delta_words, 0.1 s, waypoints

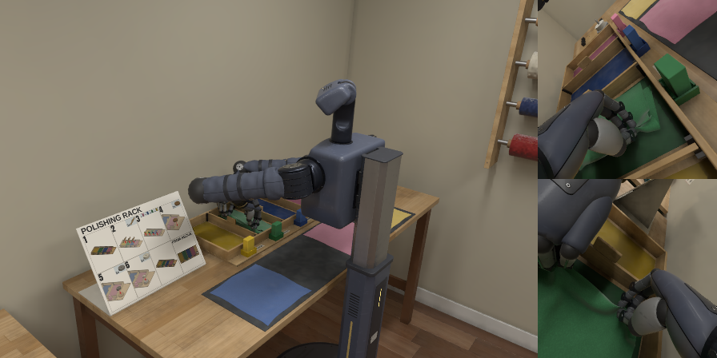R -153 977 1943, 0 100 0, -63 0 -77, 0, tips 18 38 123, 23 52 124, 6 45 124, -11 43 56, -22 42 51. L -33 978 1848, 0 100 1, -63 0 -77, 0, tips 18 -41 122, 23 -55 124, 5 -45 125, -10 -43 56, -22 -42 51. Base. Camera 1009, 1 38 93, 100 -4 0

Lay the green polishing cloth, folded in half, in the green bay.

R left 1 near 3 tipaway 0t500519492i498492496m499491495r500500500l501499500 L left 1 down 1 near 3 tipnear 1t500483493i499509496m500511493r500500500l500500500 B500500500
